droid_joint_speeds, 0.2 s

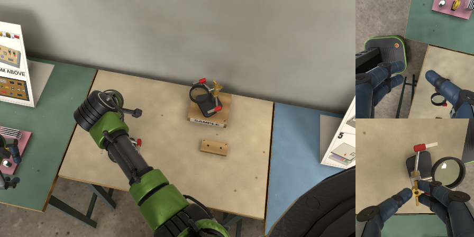R joints -31 9 81 -29 -62 -129, 525 -10 155, -1 1 -100, -98 22 1, 7, tips 0 -12 145, 12 12 147, -12 11 147. L joints 3 -22 131 9 -71 167, 377 220 275, -2 0 -100, 98 -17 -2, 32, tips 0 25 146, 12 -24 147, -12 -24 147. Torso joints 843. Base. Camera 126 -136 995, 43 -6 -90, -10 -99 2

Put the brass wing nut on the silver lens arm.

[0.00, 0.02, -0.16, -0.04, 0.12, 0.07, 1.00, 0.000, 0.000, 0.000, 0.000, 0.000, 0.000, 0.000, 0.000, 0.000, 0.00, 0.00, 0.00, 0.00, 0.00, 0.00, 0.75, 0.000, 0.000, 0.000, 0.000, 0.000, 0.000, 0.000, 0.000, 0.000, 0.000, 0.000, 0.000, 0.00]
